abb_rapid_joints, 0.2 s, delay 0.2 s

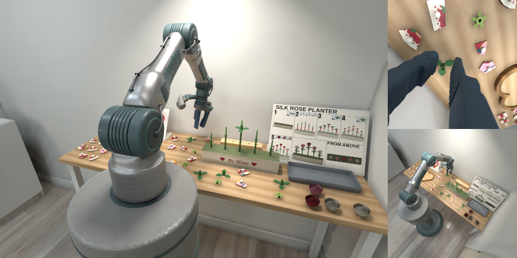R joints 3 54 78 11 53 -54, 671 3 122, -7 15 -99, -69 71 16, 23. Torso joints 255. Base. Camera -380 -281 600, 87 25 -41, 27 -96 -2
MoveAbsJ [3.0,53.7,78.2,10.8,53.0,-54.0], vmax, fine, tool0;
g_MoveTo 23.5;
Set_torso [255.0];
Set_base [0.0,0.0,0.0];

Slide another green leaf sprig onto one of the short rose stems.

MoveAbsJ [-1.0,63.0,69.9,14.0,50.2,-47.5], vmax, fine, tool0;
Set_base [0.1,-0.1,0.0];
